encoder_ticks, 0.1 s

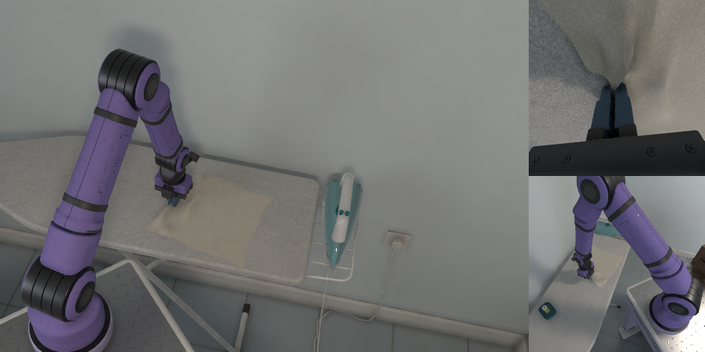R joints 57 42 -2 123 3 15 -6, 491 -490 893, 0 -1 -100, -82 -58 1, 2. Camera -558 58 2407, 50 -42 -76, -56 -82 8
2694,2523,2030,3445,2077,2221,1983,2

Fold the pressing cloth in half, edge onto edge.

2700,2523,2035,3447,2078,2218,1980,5
